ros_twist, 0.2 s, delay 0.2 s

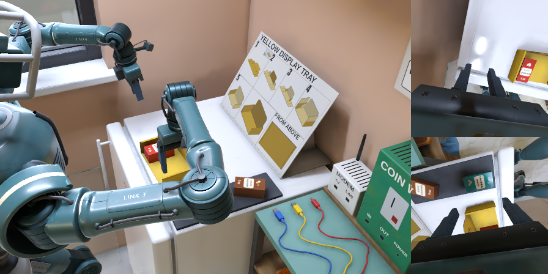R 419 -130 143, 1 0 -100, -98 20 -1, 93. L 484 238 136, 17 -4 -98, -17 -98 1, 35. Base. Camera -17 -833 893, 46 63 -63, 81 -58 1

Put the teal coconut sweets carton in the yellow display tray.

right_twist: {linear: {x: -0.005, y: -0.013, z: -0.170}, angular: {x: 0.00, y: -0.01, z: -0.03}}
right_gripper: {position: 0.093}
left_twist: {linear: {x: 0.000, y: 0.000, z: 0.000}, angular: {x: 0.00, y: 0.00, z: 0.00}}
left_gripper: {position: 0.035}
cmd_vel: {linear: {x: 0.000, y: 0.000}, angular: {z: 0.00}}
